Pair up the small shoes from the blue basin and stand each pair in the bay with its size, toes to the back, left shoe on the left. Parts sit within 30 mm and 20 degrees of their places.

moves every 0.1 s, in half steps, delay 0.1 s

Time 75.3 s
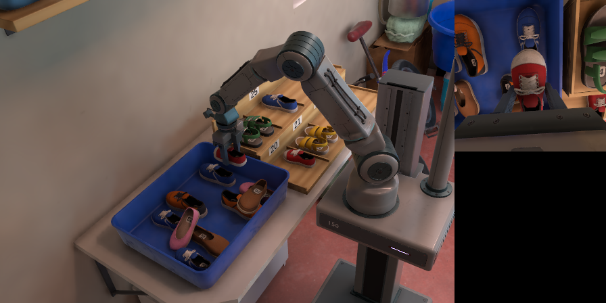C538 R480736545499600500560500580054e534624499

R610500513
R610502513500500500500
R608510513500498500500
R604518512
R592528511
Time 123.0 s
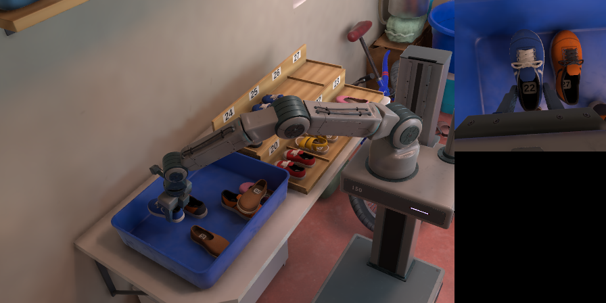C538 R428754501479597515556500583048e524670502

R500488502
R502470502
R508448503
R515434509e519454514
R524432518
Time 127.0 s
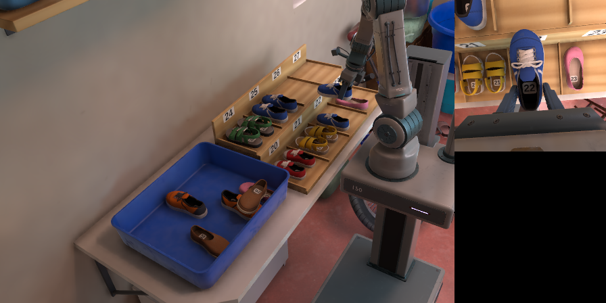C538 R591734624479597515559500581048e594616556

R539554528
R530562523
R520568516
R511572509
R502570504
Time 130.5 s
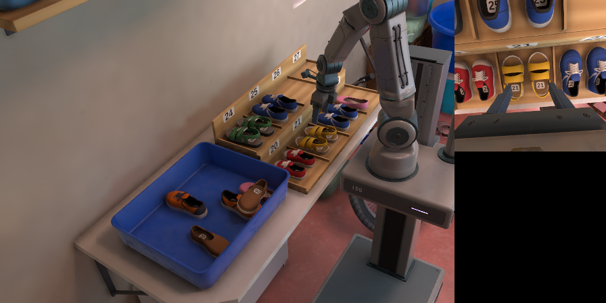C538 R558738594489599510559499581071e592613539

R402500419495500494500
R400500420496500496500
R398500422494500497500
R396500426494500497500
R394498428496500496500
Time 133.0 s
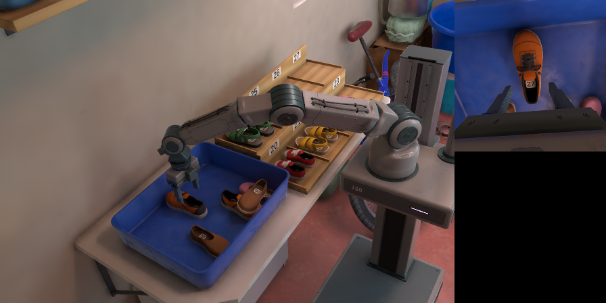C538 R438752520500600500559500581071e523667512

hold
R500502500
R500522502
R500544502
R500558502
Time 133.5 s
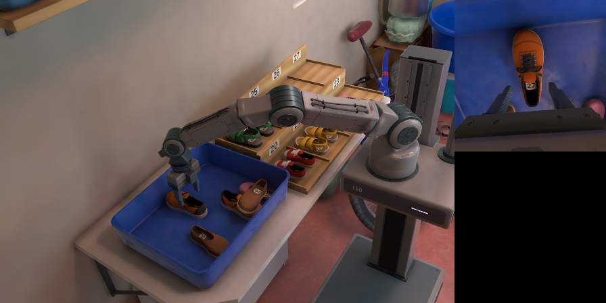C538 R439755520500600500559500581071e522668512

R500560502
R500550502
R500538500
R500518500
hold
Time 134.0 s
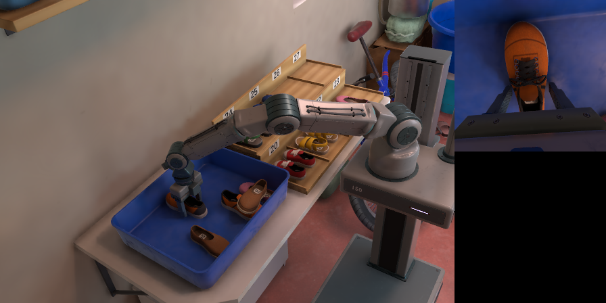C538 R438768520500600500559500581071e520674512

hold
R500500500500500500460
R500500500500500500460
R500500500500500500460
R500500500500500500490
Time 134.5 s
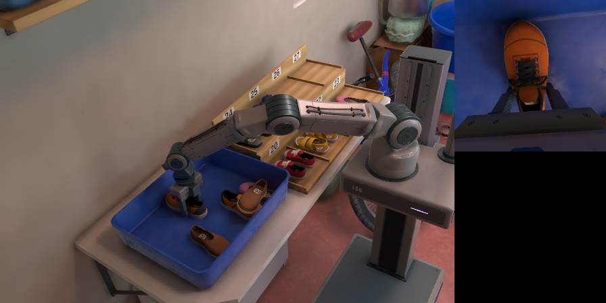C538 R438768520500600500559500581059e520675512

R500498500500500500490
R500486500500500500490
R500470500
R502454500
R500442498
R500436500
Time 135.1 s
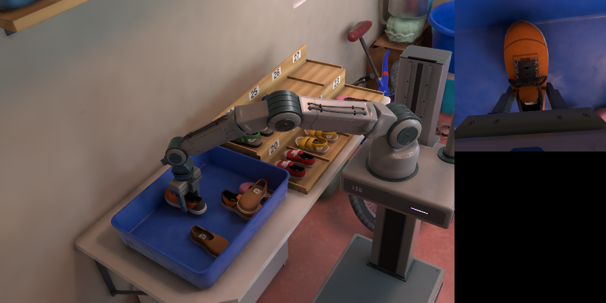C538 R439760520500600500559500581059e521670512

R500436500
R500444502
R500456500
R500476500
hold
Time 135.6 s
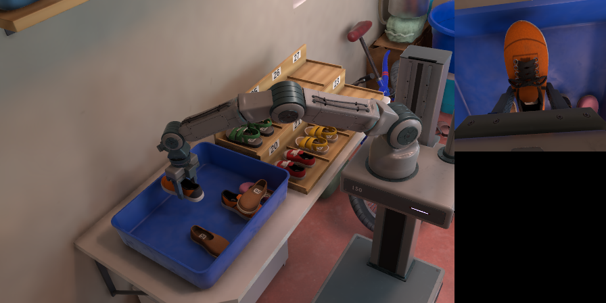C538 R438747520500600500559500581059e523665512

hold
hold
R502480502
R504460504
R509440507
R513434513
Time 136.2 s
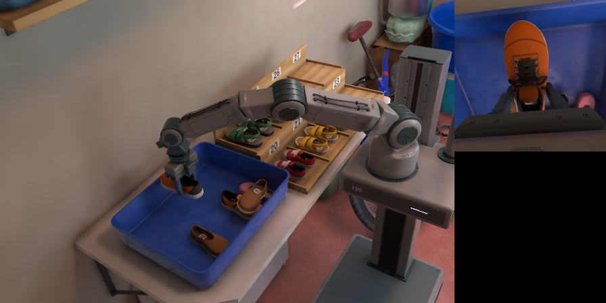C538 R439743521500600500559500581059e524663513

R520430520
R529436527
R538444534
R542452542
R549458549
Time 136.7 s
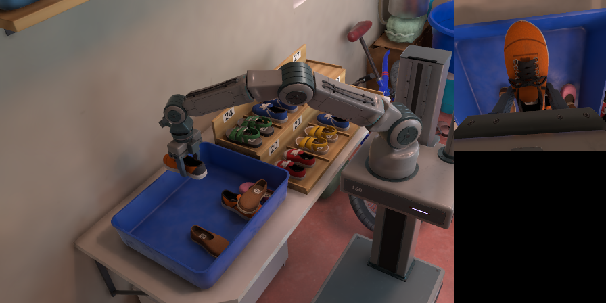C538 R445727526499600500559500581059e531651515

R558462557
R567470564
R575478571
R582484578
R589488584
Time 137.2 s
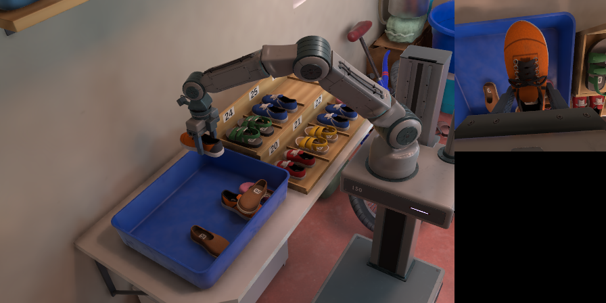C538 R461718542499600500559501581059e544636520

R591494589
R593498589502500500500
R591498589
R591496589
R589498592500500500500
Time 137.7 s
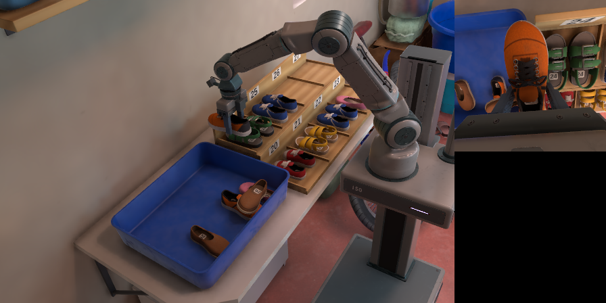C538 R485717565499600500559500581059e558625528

R590500594
R588500596
R586500596502500502500
R586500596
R586500596
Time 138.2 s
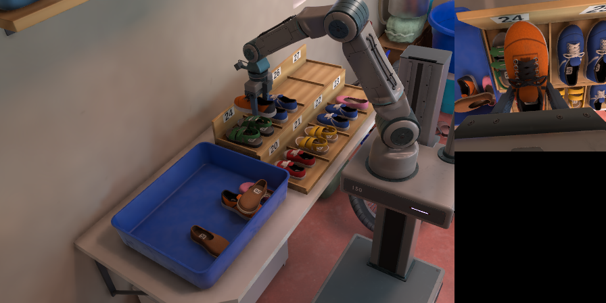C538 R508717590498600500559501581059e568620537

R584500598
R580498601
R579498603502500502500
R579498603
R579500603
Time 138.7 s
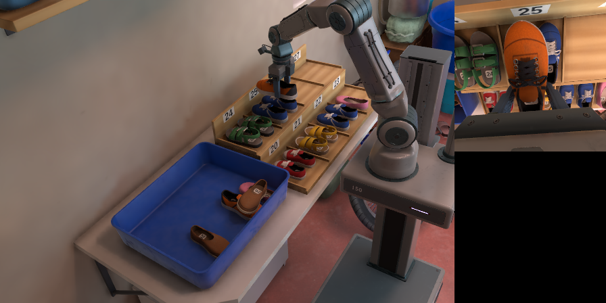C538 R530717616497600501559501581059e571620547

R575500603
R575500605
R575498607502498502500
R573500607
R573500605
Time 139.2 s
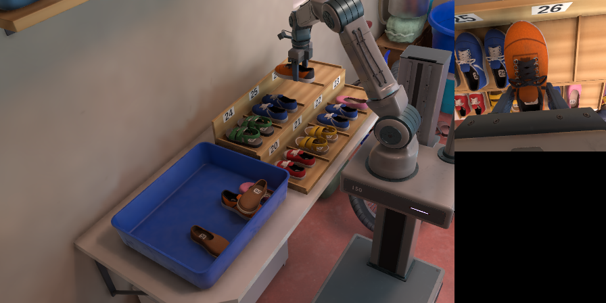C538 R550717643497600501558501581059e571625563

R571500608
R571500608502500502500
R571504606
R571508604
R566516596
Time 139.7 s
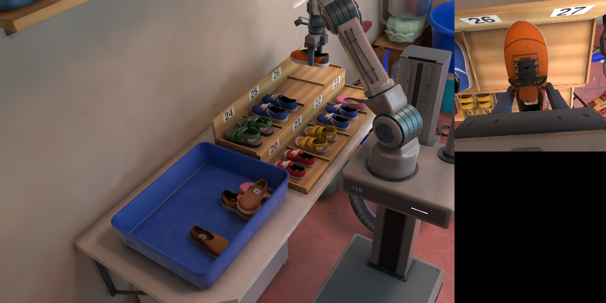C538 R571718674496600502558501582059e576641590

R559526585
R545536568502500502500
R533544551
R521552534
R510560519
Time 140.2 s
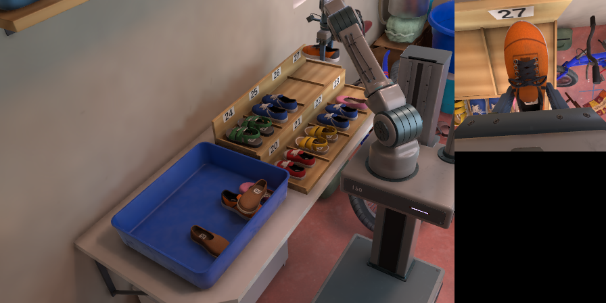C538 R583726692495600502558501582059e582653604

R499560510
R493556509
R491542507e489526511
R491528507
R494512503500500502500
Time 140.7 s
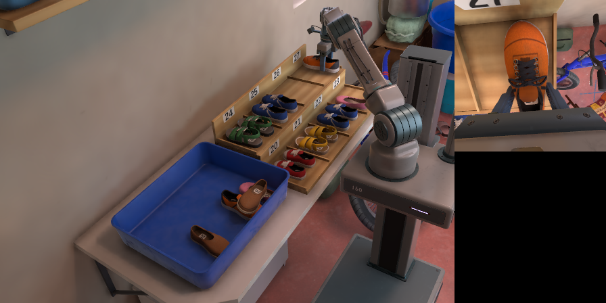C538 R583740696495600502558501582059e582662609

R498502500
hold
hold
R500500500500500500514
R500500500500500500508
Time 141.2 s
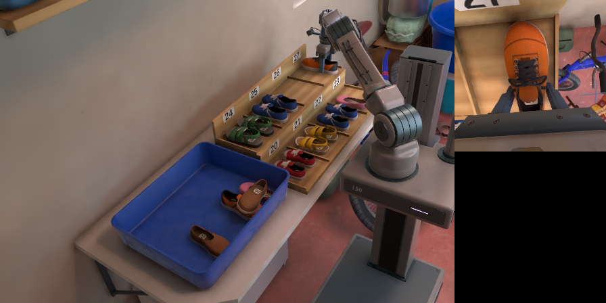C538 R582742696494600502558501582059e581663609

hold
hold
R500498500
R502482498
R504464498
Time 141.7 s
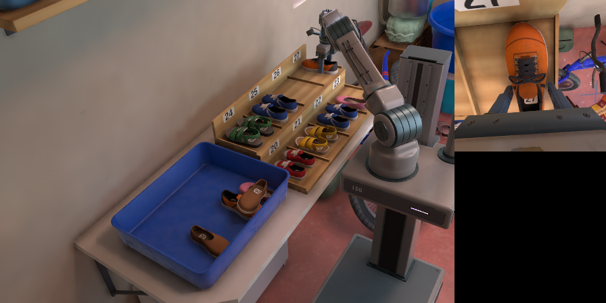C538 R582742696494600502558501582067e581663609

R504446500
R502438496500498500500
R492450479500494500500
R480468456500488500500
R467484427500482500500
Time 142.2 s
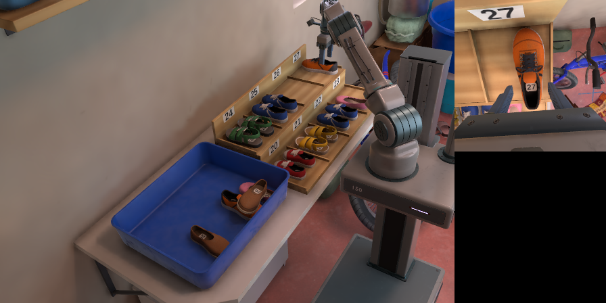C538 R582730695494600502556501583067e582657606

R455494408500478500460
R447498391498474500460
R444500381498470500466
R444502379498468502500
R446500379500468502500
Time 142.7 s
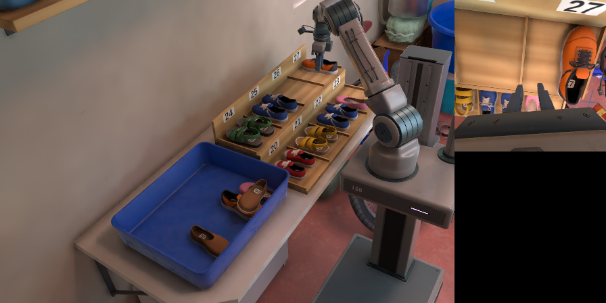C538 R570728670494600501538501593025e576638587

R446500381500468502500
R446500381498466502500
R446500381498466502500
R446500383498466502500
R446500383500466502500
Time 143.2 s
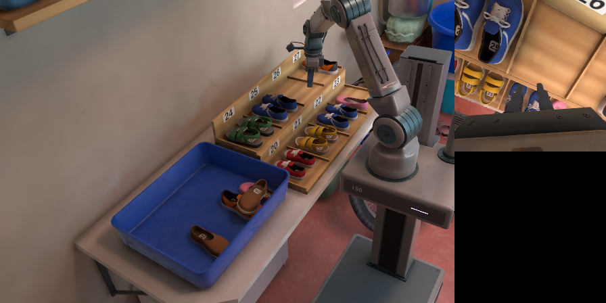C538 R556728638491600499508502600025e578624566

R444500381500464502500
R444500381500464502500
R444502379500464502500
R446502379498464504500
R446500381498464504500
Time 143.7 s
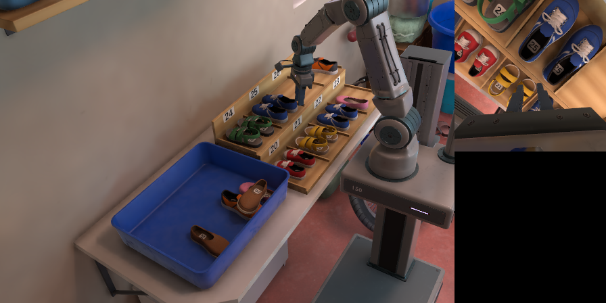C538 R542728607490599497476501597025e583616549

R446498383500466504500
R446498381500466504500
R446498381500464504500
R446500383500464504500
R446502383500466504500
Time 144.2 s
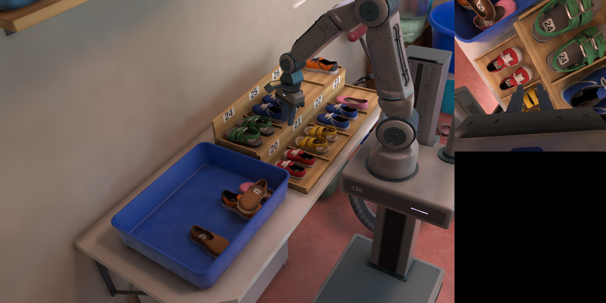C538 R526728572488599494443498582025e588613538

R444502383500468504500
R444502383501468506500
R444502385501468506500
R449508391502470504500
R454516398502474504500
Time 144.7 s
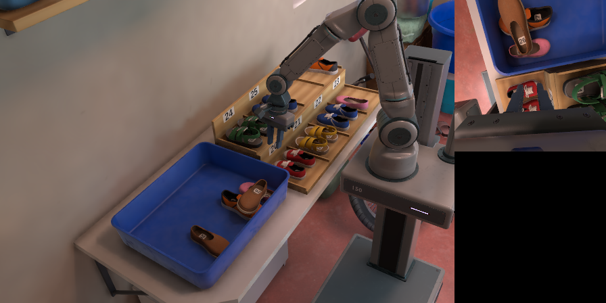C538 R513729545487599492424495564025e585613533

R459526412500478504500
R467534427500480504500
R477546446500482504500
R484554461500486504500
R490550479500488502500
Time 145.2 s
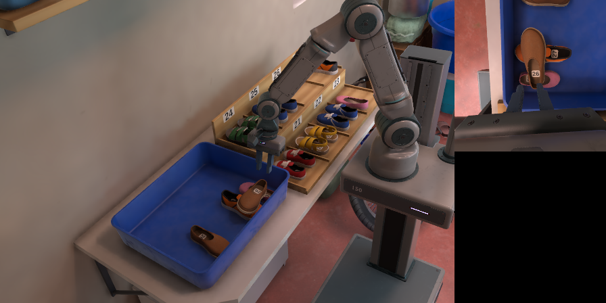C538 R504737523486599491412492547025e574617529

R495540490500492502500
R500522498
R502508500
hold
hold
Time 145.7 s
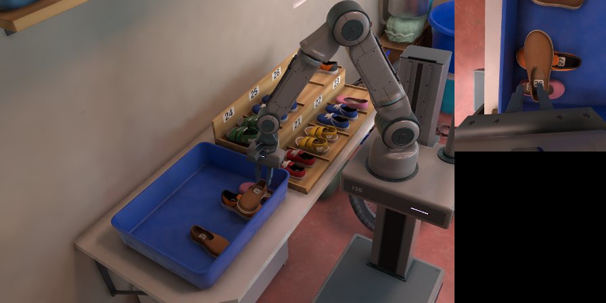C538 R502745520485598490410490542025e567620529

R496518498498498502500
R494536497
R492550497498500502500
R489550495
R493540495500500502500
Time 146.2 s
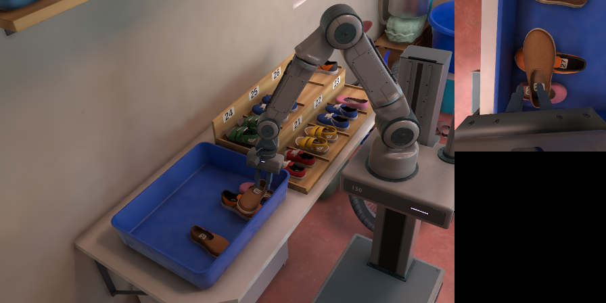C538 R501752519484598489410490541025e562623530

R496524496
R498514498
R498508500
hold
hold
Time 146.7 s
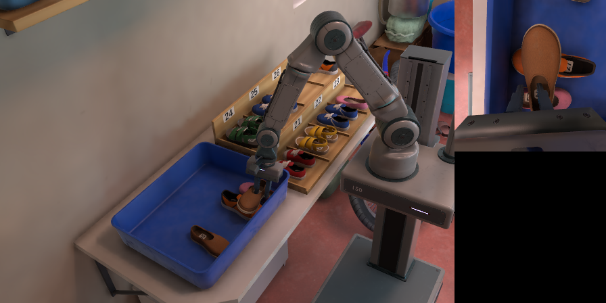C538 R500758519483598489410489541025e556626530

hold
R500504500500500500475
hold
hold
R498502500
R498494500
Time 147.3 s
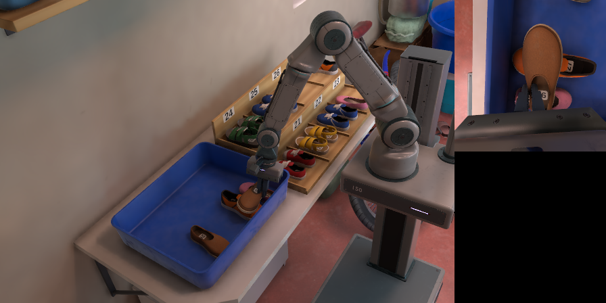C538 R500758519482598489410488541005e556626530

R498480500
R498464500
R500450502
R500448502
R500452500
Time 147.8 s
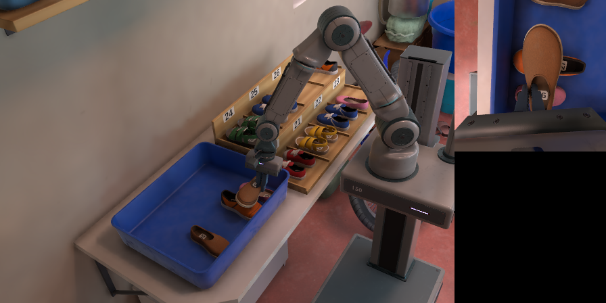C538 R500750519482598489410488541005e561623530

R502466498
hold
hold
hold
hold
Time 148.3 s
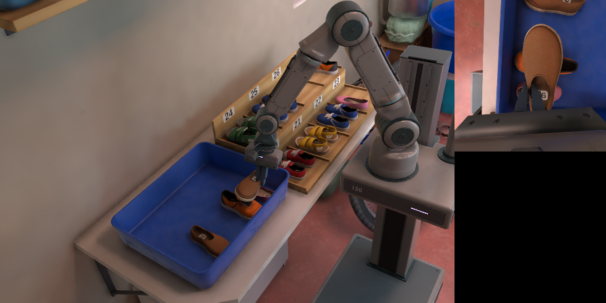C538 R500745519483598489410489541005e567620529

R500480502498504500500
R501460506498510498500
R508442515496514498500
R513436525496516496500
R518440540496520496500
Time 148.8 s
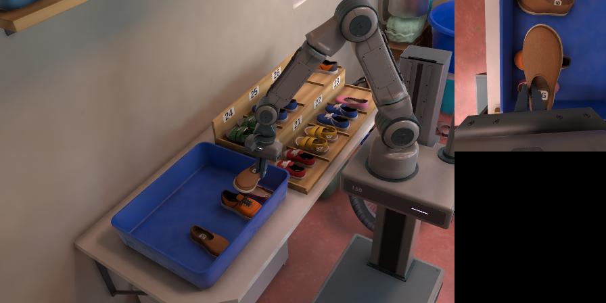C538 R501736521483598488413490548005e572618529

R521448554496522496500
R529460569494524497500
R534468583494526497500
R540478601493530495500
R545486614493534493500
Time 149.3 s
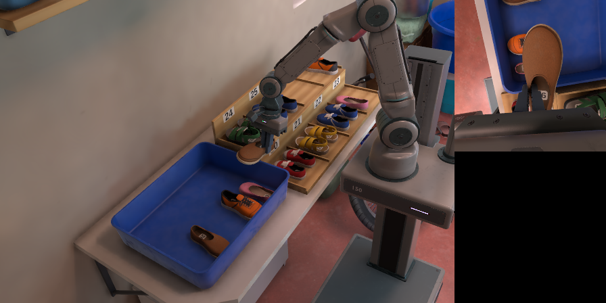C538 R508724538483598487425496566005e585614532

R548494620491538493500
R548498622491540493500
R548498622491542493500
R548498622493542493500
R550498622493542493500
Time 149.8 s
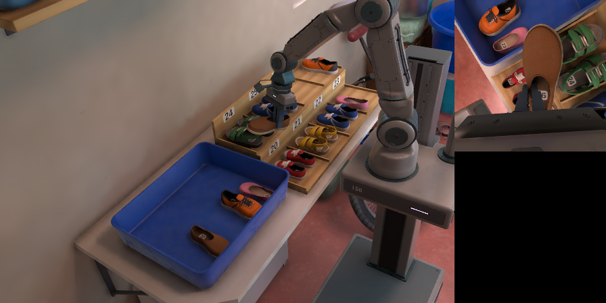C538 R520723570485598485453507588005e588613538

R552500621493540491500
R552500621491540491500
R550500622491542493500
R550500620493542493500
R550500620493540491500
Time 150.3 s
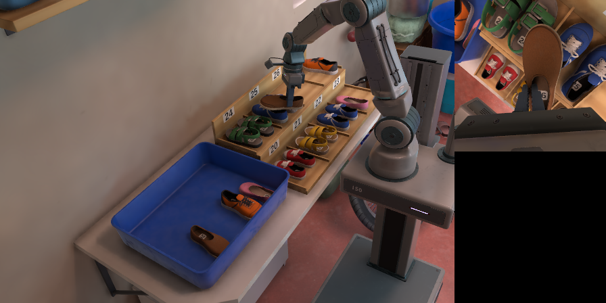C538 R534723602486597482490516598005e581617549

R550502620493540491500
R550502624493540491500
R550500624495538492500
R548502622495536492500
R545508614495534492500
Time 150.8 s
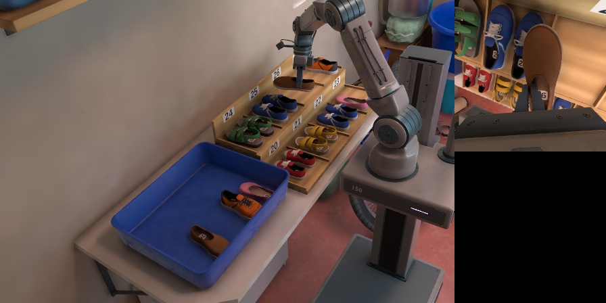C538 R547723634487597481527522594005e573626567

R540518603495530492500
R532532579497526494500
R521546554498520496500
R507554531498514498500
R496554517500510498500
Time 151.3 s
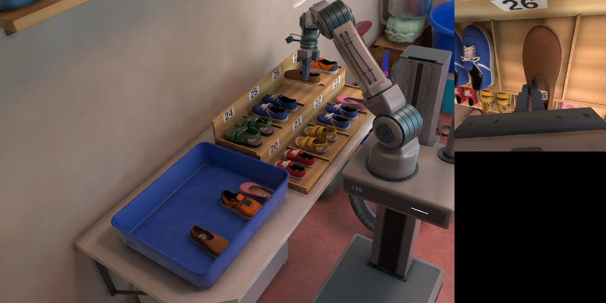C538 R555731656488597479549524584005e569640586

R491542509
R488528505
R492512505
hold
hold
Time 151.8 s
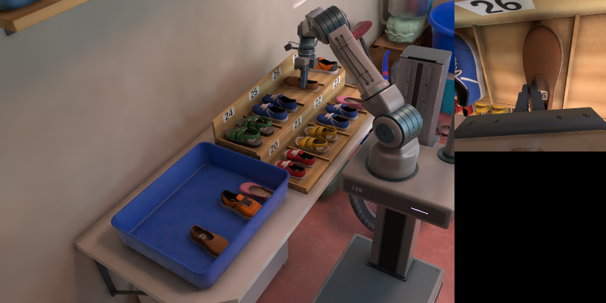C538 R553739658488597480552523582005e567646590

hold
hold
R500500498500500500517
hold
hold
hold
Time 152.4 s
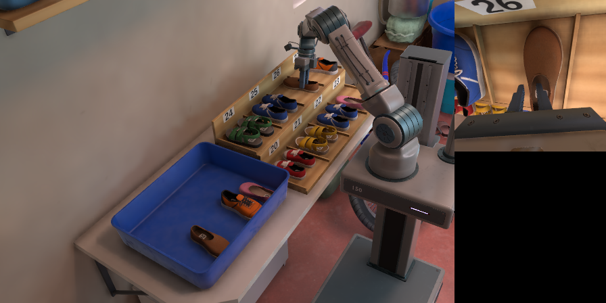C538 R553739658488597480552523582022e567646590

R502498502
R502484504
R505466506
R502452500
R497450488
R484460461502500500500
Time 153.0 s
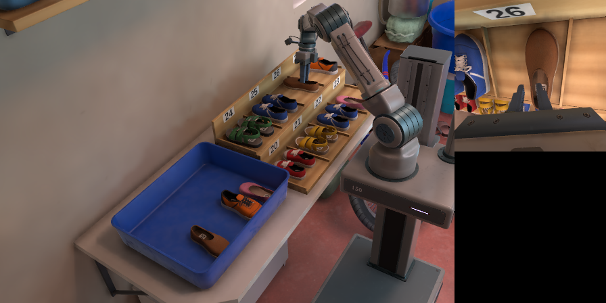C538 R554732658488597480552523582022e568644589

R474476436502500498506
R463486415502500498500
R460494405502500498496
R460498399504500498500
R458500398
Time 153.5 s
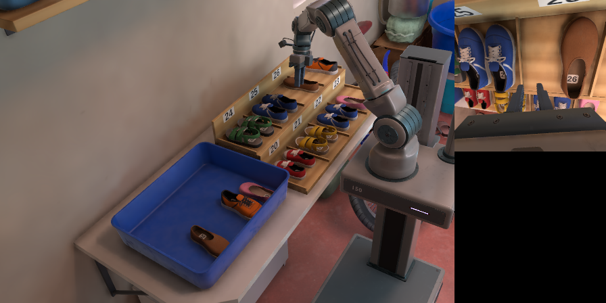C538 R546727639489598482552521583024e567633574

R456500398502500498500
R458500398502500498500
R458500398504502498500
R458500400
R458500400502500498500
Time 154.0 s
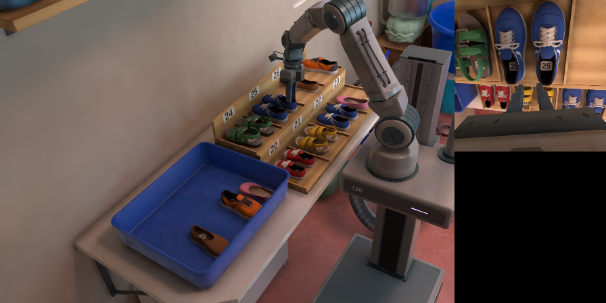C538 R534727612491599486554517583024e570623555

R456500400504500498500
R456500398504500498500
R456498398504500498500
R458500400
R458500400502500498500
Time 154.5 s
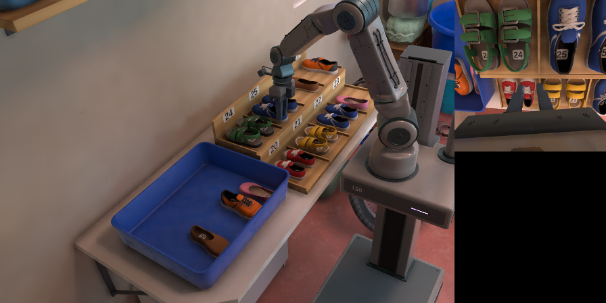C538 R523727585493599489554513583024e575617541

R458502400502500498500
R458502400504500498500
R458504402504500498500
R456504400
R458510404502502498500
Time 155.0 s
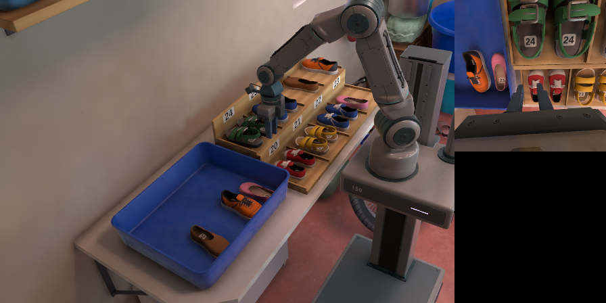C538 R511728556495600492555509583024e576616530

R461516407504502498500
R465522415
R470528425502500500500
R473536434
R474544442502500500500
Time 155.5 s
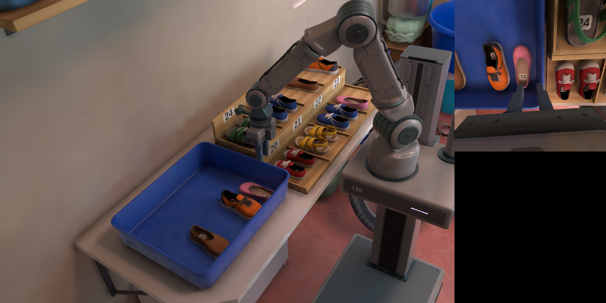C538 R502735535497600495555506583024e569619521

R479552450
R484560457502500498500
R489564471
R492564481502500500500
R497554490
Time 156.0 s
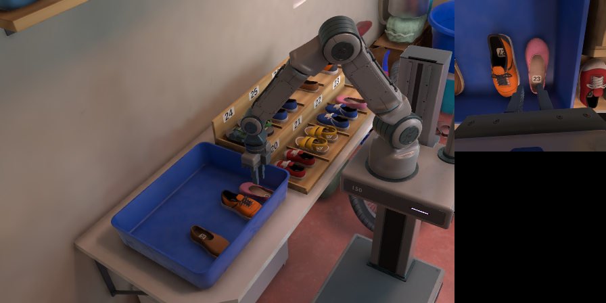C538 R498749525498600496556504583024e559625516

R499540494
R500522498
hold
hold
hold
R498514500500502500500
